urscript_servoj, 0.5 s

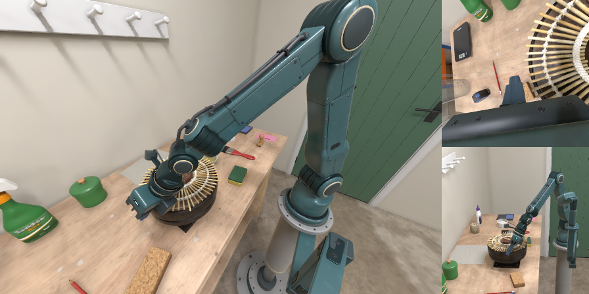R joints -49 16 117 7 12 -134, 355 359 152, 46 35 -82, 8 -93 -36, 0. Camera 70 427 505, 46 -69 -56, -83 -56 0
servoj([-0.8540, 0.2875, 2.0406, 0.1161, 0.2042, -2.3390])
rq_move(255)

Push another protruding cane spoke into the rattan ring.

servoj([-0.9912, 0.1413, 2.2664, 0.1595, 0.1246, -1.9134])
